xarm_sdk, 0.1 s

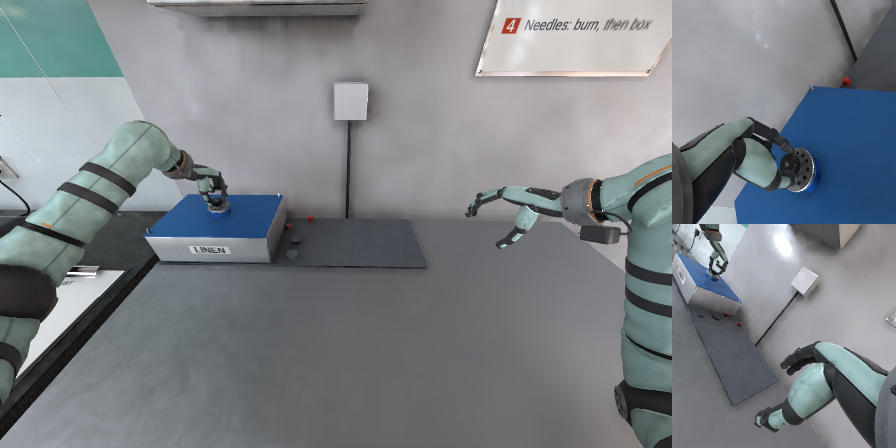R 514 -269 188, 20 26 -94, 86 41 30, 62, tips 13 2 105, 18 77 105, 3 77 105. L 679 329 139, 0 0 -100, -97 25 0, 9, tips 6 -24 105, 19 -54 105, 6 -37 58. Base. Head 1 27. Camera 179 2 446, 79 2 -61, 2 -100 0
right.set_servo_cartesian([514.0, -269.1, 187.8, 162.6, -8.2, 117.8])
right.set_gripper_position(651)
right.move_thumb(12.7, 2.3, 104.5)
right.move_index(17.7, 76.7, 105.3)
right.move_middle(3.4, 76.6, 105.3)
left.set_servo_cartesian([679.2, 329.1, 139.4, -179.8, 0.0, -104.7])
left.set_gripper_position(93)
left.move_thumb(6.1, -24.0, 104.8)
left.move_index(19.4, -53.7, 105.3)
left.move_middle(5.6, -37.3, 58.3)
base.move(0.0, 0.0, 0.0)
head.move(1.4, 27.1)

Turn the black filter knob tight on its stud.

right.set_servo_cartesian([514.3, -268.9, 187.7, 162.6, -8.2, 117.8])
right.set_gripper_position(655)
right.move_middle(3.6, 77.2, 105.3)
left.set_servo_cartesian([679.9, 329.6, 139.0, -179.8, 0.0, -104.7])
left.set_gripper_position(0)
left.move_thumb(6.1, -40.0, 102.9)
left.move_index(20.9, -41.6, 102.3)
left.move_middle(5.5, -37.3, 58.0)
head.move(1.5, 27.2)
